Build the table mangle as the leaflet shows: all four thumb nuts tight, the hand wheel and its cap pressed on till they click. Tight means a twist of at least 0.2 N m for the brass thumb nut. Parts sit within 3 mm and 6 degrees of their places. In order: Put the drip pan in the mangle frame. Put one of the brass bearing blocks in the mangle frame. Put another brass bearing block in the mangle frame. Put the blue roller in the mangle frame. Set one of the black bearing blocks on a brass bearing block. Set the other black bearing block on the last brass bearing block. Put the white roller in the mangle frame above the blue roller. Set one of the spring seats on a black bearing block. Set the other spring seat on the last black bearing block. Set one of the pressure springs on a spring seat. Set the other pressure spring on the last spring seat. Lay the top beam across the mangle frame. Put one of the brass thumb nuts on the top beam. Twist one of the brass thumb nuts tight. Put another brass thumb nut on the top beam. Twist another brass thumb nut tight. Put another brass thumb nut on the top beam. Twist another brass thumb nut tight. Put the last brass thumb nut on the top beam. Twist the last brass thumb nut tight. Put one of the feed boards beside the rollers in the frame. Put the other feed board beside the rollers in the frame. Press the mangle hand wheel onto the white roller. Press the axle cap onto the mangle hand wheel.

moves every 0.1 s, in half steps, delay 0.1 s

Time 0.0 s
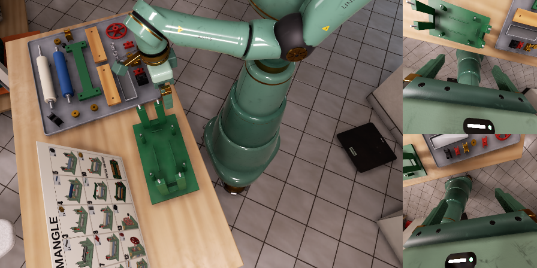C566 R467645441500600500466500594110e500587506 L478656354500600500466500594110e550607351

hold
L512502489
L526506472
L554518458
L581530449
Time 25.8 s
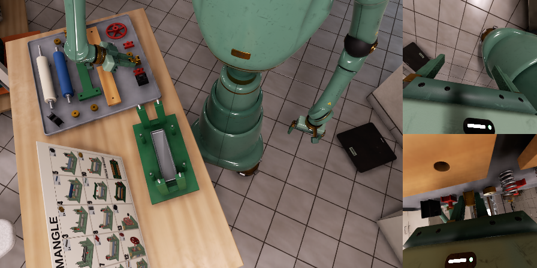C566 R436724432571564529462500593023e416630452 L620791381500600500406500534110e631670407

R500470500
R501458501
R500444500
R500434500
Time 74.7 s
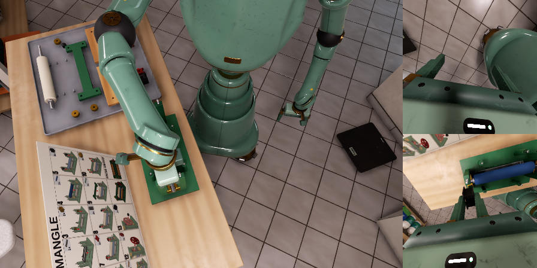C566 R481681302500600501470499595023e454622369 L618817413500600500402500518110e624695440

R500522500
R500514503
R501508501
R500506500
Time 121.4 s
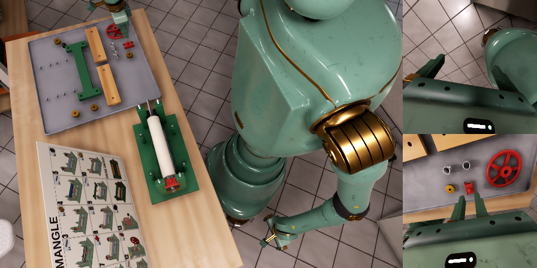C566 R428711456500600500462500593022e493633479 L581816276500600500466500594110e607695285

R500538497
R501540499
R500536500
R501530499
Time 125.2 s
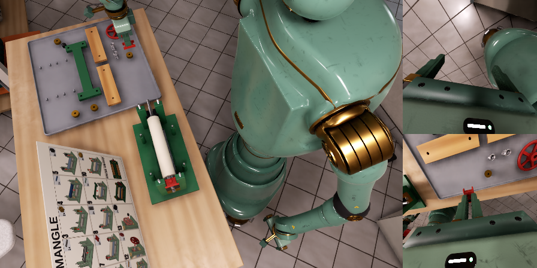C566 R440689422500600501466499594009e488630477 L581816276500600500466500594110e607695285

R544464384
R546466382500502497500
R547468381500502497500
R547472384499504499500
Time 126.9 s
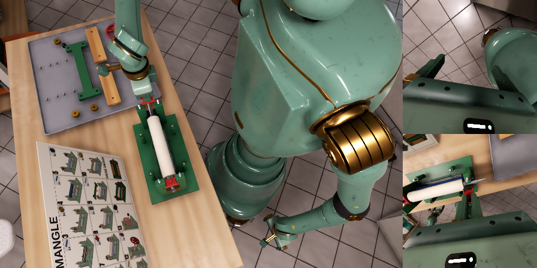C566 R462680361501600500471500596009e460627433 L581817276500600500466500594110e607695285

R499526499e501526499
R503530500
R501526501
R500518500
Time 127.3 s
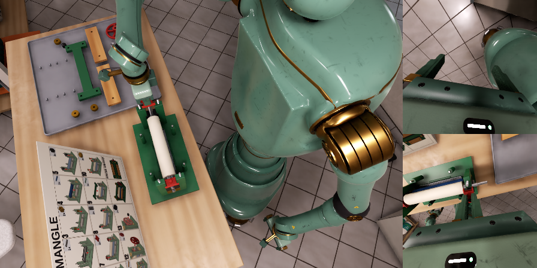C566 R462685361502600500470500595009e460632433 L581817276500600500466500594110e607695285

R500512500
R500508500
R501508501
R501510501
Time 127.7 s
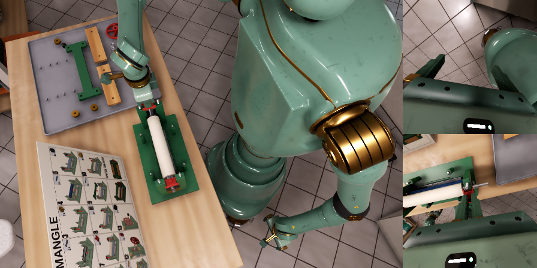C566 R461688361501600500470500595009e460634433 L581817276500600500466500594110e607695285

R500516500
R500524500
R500530500
R500532500
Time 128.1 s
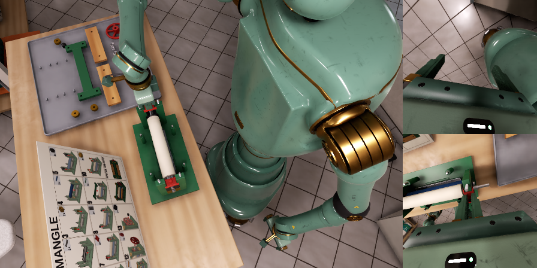C566 R462691361501600500470500595009e461636433 L581817276500600500466500594110e607695285

R500530500
R500524500
R500518500
R500508500
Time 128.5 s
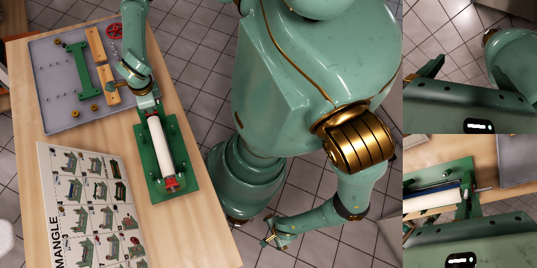C566 R462698361501600501470500595009e461640433 L581817276500600500466500594110e607695285

hold
hold
R500504500500500500509
hold
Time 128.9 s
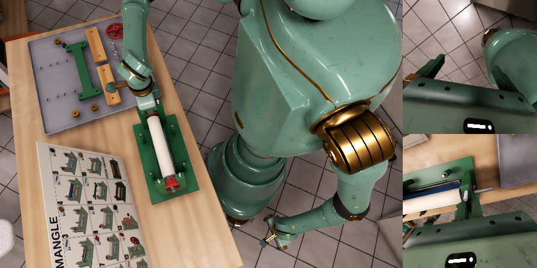C566 R462699361501600500470500595009e462641433 L581817276500600500466500594110e607695285

R500502500
hold
R500498500
R500488500
R500476500
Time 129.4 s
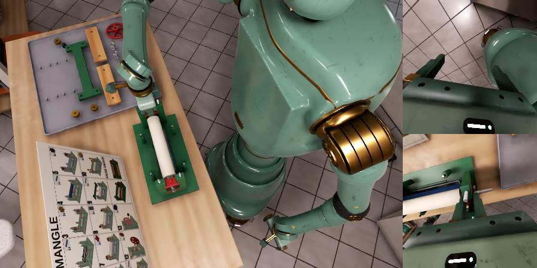C566 R462699361501600500470500595018e462641433 L581817276500600500466500594110e607695285

R500462500
R501452501
R501438501
R497428506500502500500e496458504
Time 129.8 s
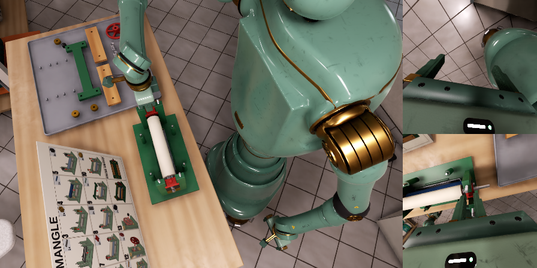C566 R462691361501600500470500595018e461636433 L581817276500600500466500594110e607695285

R482434528500510500500
R467450556501522499512
R452476584501538499500
R442502599500548500500
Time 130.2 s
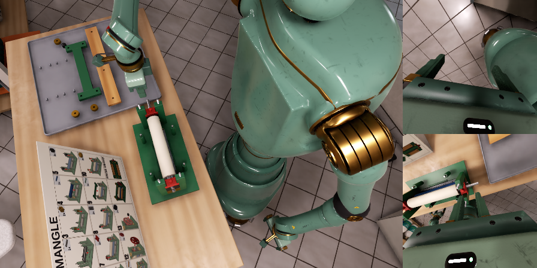C566 R457678369501600500481500598030e462628439 L581817276500600500466500594110e607695285

R438520606500556500500
R438528606501560501500
R441532603503562500500
R439536604503562500500
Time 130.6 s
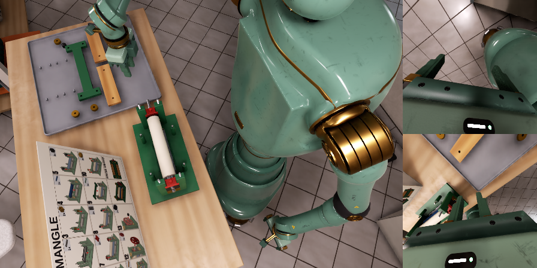C566 R445682391501600500521500598030e470627457 L581816276500600500466500594110e607695285

R441540603501562501500
R441544600503564503500
R441546600503562503500
R442550599501560501500
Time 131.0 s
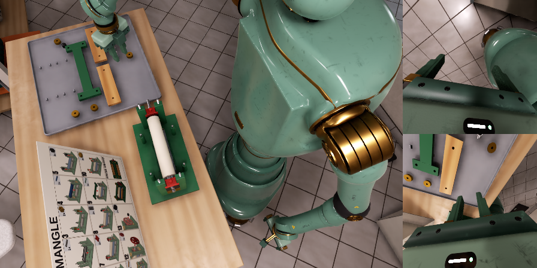C566 R433691413501600500563499578030e478629467 L581816276500600500466500594110e607695285

R444554595500556503500
R445556590500552503500
R454556579500544503500
R463552563501534501500
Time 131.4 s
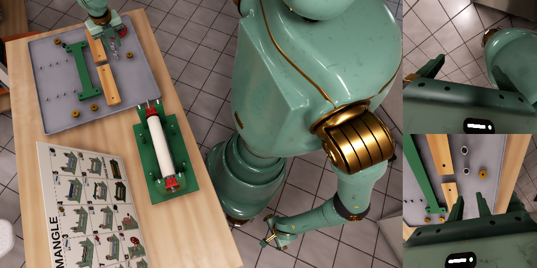C566 R422703433501600500588499548030e481632470 L581816276500600500466500594110e607695285

R475546540501518501500
R484536521
R493520507500500503500
hold
